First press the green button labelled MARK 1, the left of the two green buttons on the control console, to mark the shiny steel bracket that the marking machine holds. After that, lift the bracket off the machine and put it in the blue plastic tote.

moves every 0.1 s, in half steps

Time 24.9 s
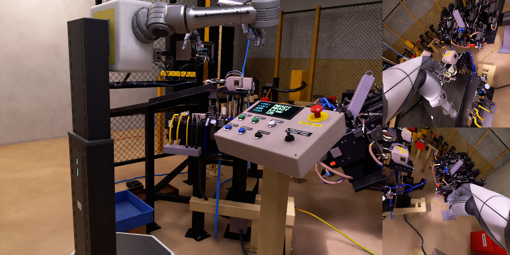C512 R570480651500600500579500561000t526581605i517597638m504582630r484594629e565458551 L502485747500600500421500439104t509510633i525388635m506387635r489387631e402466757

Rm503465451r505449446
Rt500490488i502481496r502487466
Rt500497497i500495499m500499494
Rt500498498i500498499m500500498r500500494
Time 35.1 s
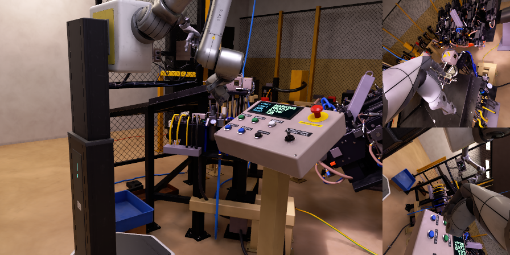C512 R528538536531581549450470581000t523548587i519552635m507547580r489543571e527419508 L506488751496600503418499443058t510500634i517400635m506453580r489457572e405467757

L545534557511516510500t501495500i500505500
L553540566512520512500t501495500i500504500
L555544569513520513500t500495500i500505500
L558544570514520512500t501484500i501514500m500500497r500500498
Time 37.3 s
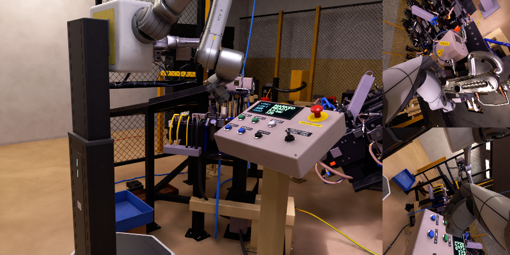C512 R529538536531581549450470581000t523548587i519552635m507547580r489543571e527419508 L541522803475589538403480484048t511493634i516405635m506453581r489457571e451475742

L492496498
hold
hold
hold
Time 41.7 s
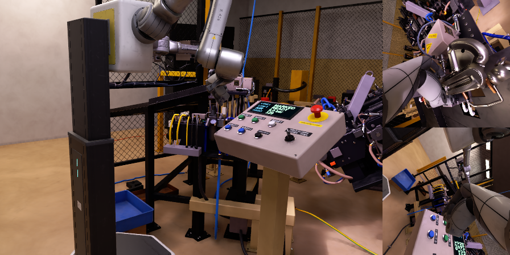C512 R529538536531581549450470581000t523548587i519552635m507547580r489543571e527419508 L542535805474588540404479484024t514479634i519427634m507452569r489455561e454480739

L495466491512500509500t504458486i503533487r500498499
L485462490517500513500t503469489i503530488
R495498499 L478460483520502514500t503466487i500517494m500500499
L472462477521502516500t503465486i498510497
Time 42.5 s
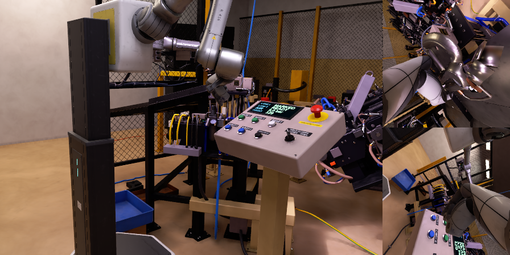C512 R529538535531581549450470581000t523548587i519552635m507547580r489543571e527419508 L534519798460568562409465479007t515469633i522440632m508451568r489453560e445475745

L479476484510500508500t503468487
L483482491509500507500t503469487
L491488496t503469487
Lt503469487
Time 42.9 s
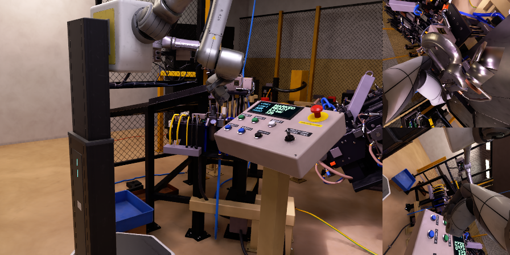C512 R529538535531581549450470581000t523548587i519552635m507547580r489543571e527419508 L532516797458563565410463477007t516468633i522440631m508451568r489453560e444474746

Lt503469487
L496496498t503469487
L492494498t503470488
R496498500 L474492499502498499500t504469488
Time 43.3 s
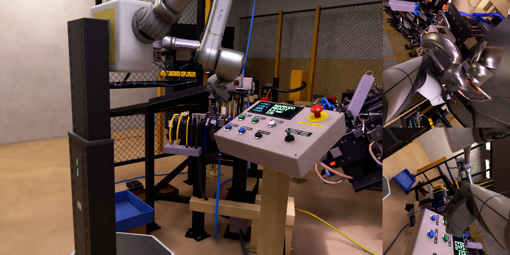C512 R529538535531581549450470581000t523548587i519552635m507547580r489543571e527419508 L531516796457563565410463477007t516468633i522439631m508451568r489453560e443474746

L453490500502494499500t504469487
L428488501502490499500t504469487
L411486499502486499500t504469487e435492527
L397484499504484500500t504469487e426488528
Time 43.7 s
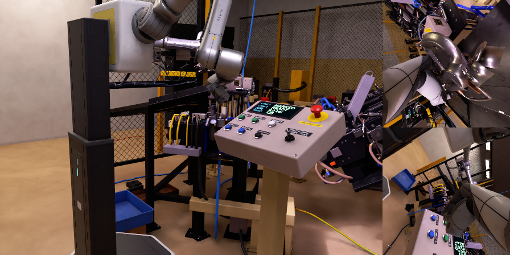C512 R528538536531581549450470581000t523548587i519552635m507547580r489543571e527419508 L516514796453562563412464470007t516468633i522439631m508451568r489453560e432473751

L387484498505484501500t504469487i499517493e418490526
L381484496504484502500t504469487e413490522
L380488494503482501500t504469487e412488517
L383490491503482501500t504469487e414488512
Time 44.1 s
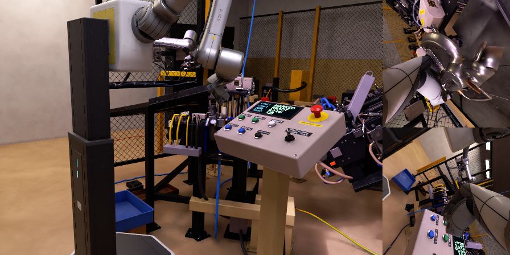C512 R528538536531581549450470581000t523548587i519552635m507547580r489543571e527419507 L492512795447560559415465460007t516468633i522439632m508451568r489453560e412470756

L382498486503484501500t504469487e415486509
L383500483503484501500t504469487
L381504480501482502500t505469487
L384504478498480501500t505469487
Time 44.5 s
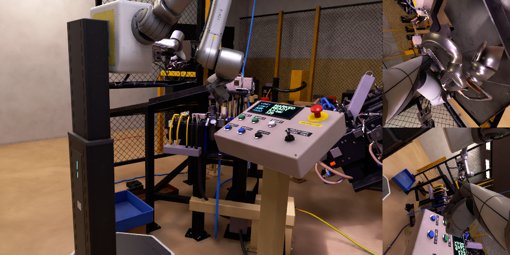C512 R528538536531581549450470581000t523548587i519552635m507547580r489543571e527419509 L468513792440559554420465450007t516468633i522439632m508451568r489453560e393467757

L385510475497478499500t505469487
L386512473497476499500t505469487
L388512471496476500500
L387514470495476499500
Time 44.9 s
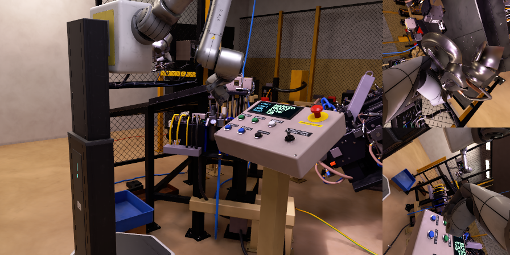C512 R528538536531581549450470581000t523548587i519552635m507547580r489543571e527419509 L445516786434561543429465440007t516468633i522439632m508451568r489453560e375463754

L388516469495478499500e426460474
L390520468497480499500e424456471
L391522465497480499500e431454466
L392530464496480500500
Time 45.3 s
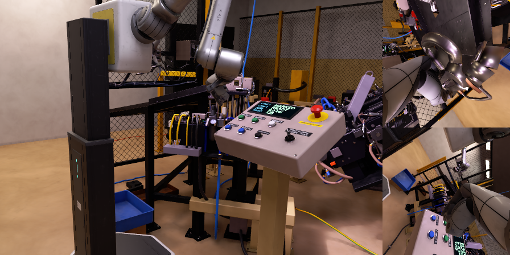C512 R528538536531581549450470581000t523548587i519552635m507547580r489543571e527419508 L422521779429563532437464431007t516468633i522439632m508451568r489453560e359454748

L396532466495478499500
L401544466496478498500
L405554466496478498500
L412564466496478498500
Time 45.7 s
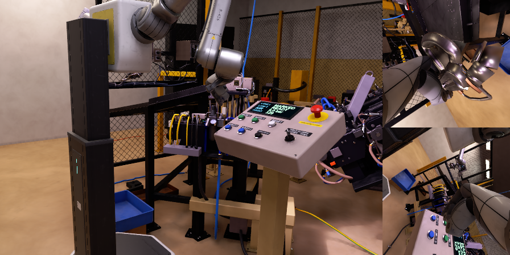C512 R528538536531581549450470581000t523548587i519552635m507547580r489543571e527419508 L402531771426564519448462424007t516468633i522439632m508451568r489453560e348446741

L420572466497480499500
L429584468498490501500
L442592469499500503500
L454598469499506503500
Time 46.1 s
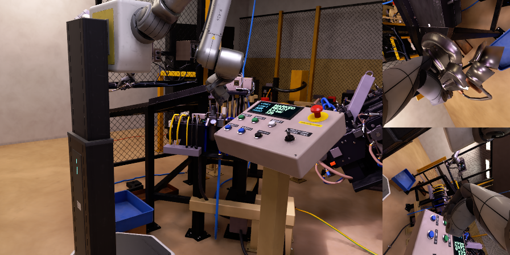C512 R528538536531581549450470581000t523548587i519552635m507547580r489543571e527419508 L388550765424563514453460421007t516468633i522439632m508451568r489453560e345449740

L464604470499508503500
L473608474499506503500t506468486i499517493
L483610475499506503500e515586517
L492610479499506503500e519596512
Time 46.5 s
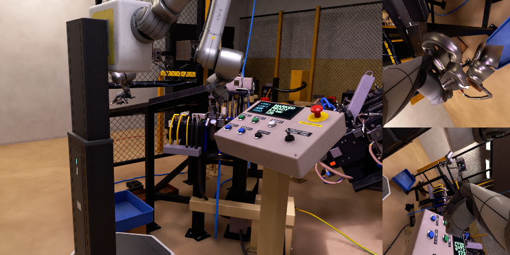C512 R528538536531581549450470581000t523548587i519552635m507547580r489543571e527419508 L383573760423561517450458424007t516468633i520438632m508451568r489453561e347465743

L498612480501506502500e517600506
L499612479500506500500e518600499
L500610481500508500500e520594495
L500612481500508500500
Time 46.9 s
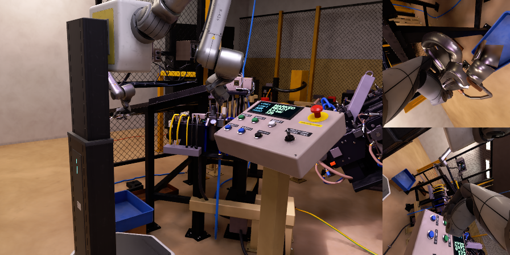C512 R528538536531581549450470581000t523548587i519552635m507547580r489543571e527419508 L383597757422560519448456427008t516468633i520438632m508451568r489453560e351486743

L500612481501506502500
L500610481501506502500
L502612480498506501500
L501612483500506500500e535588472
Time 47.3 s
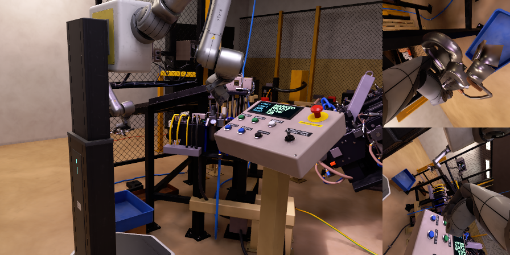C512 R528538536531581549450470581000t523548587i519552635m507547580r489543571e527419508 L383621753422558522446454429008t516468633i520438632m508451568r489453560e356507739

L501610483501506502500e537584469
L502596485500506500500e534576468
L501580486500506500500e525564469
L501560490e521548473
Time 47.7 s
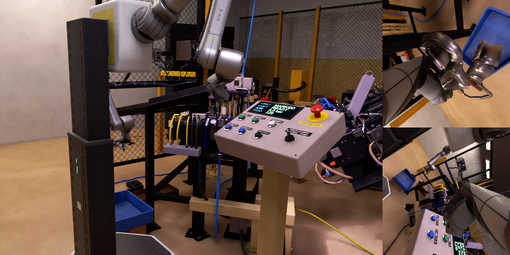C512 R528538536531581549450470581000t523548587i519552635m507547580r489543571e527419508 L383641750421557525445453431008t516468633i520438632m508451568r489453560e364523732

L500542493e516534479
L500520496501502497500
hold
hold
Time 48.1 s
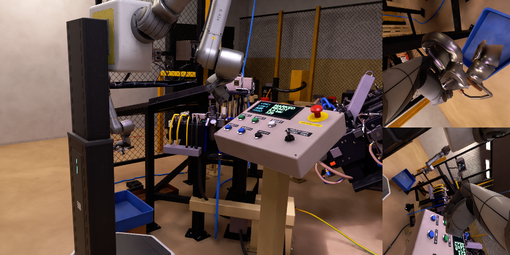C512 R528538536531581549450470581000t523548587i519552635m507547580r489543571e527419508 L383646750422557525444454432008t516468633i520438632m508451568r489453560e366527729

L500498500
hold
R499500498
R499506498e501508502 L500502500e501506502
R497514499e502516503 L500512500e501514502
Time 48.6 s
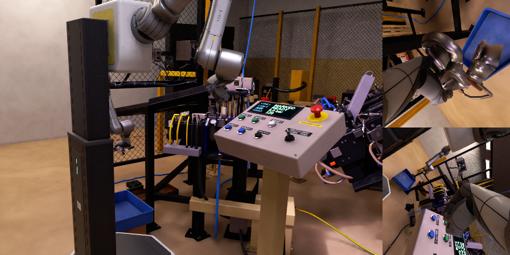C512 R528539536531581549450470581000t523548587i519552635m507547580r489543571e527420508 L383647750422557525444454432008t516468633i520438632m508451568r489453560e366528729

R497520499e501522502 L499520498e501524502
R499526498e501528502 L499526498e500530500
R499536498e500536500 L500532500e500536500
R497542499e499544498 L500540500e502542499
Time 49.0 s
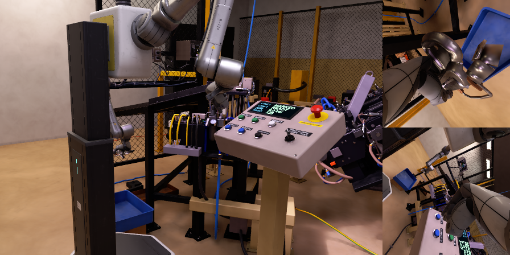C512 R528546536531581549450470581000t523548587i519552635m507547580r489543571e528426508 L383653750422557525444454432008t516468633i520438632m508451568r489453560e366534729

R497548499e499548494 L500546500e502548496
R499548498e499548494 L499548498e502548496
R499546498e500546496 L499544498i500517493e501546497
R499542498e500542500 L499538498e500542500
